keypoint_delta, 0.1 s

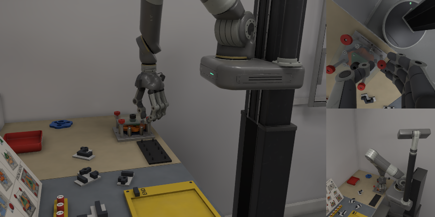R -52 370 1189, 0 100 0, 79 0 -61, 32, tips 0 -29 176, 30 26 178, 0 26 178, -30 26 178. Base. Camera 467, 0 28 96, 100 -2 0

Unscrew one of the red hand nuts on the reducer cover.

R501500499505500507494500494t500500500i500500500m500500500r500499500 B500500500
